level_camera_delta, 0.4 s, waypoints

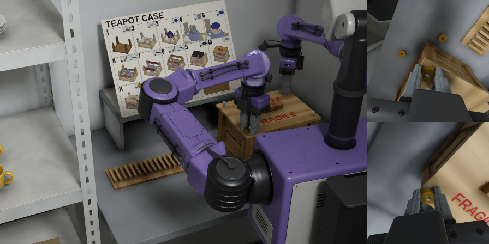R 341 960 1698, 1 100 0, -25 0 -97, 24. L 200 962 1461, -1 100 0, -70 0 71, 24. Base. Camera 1133, 0 54 84, 100 -1 0

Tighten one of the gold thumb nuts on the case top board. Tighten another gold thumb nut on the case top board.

R494500498500425501510 L500500501500423500515
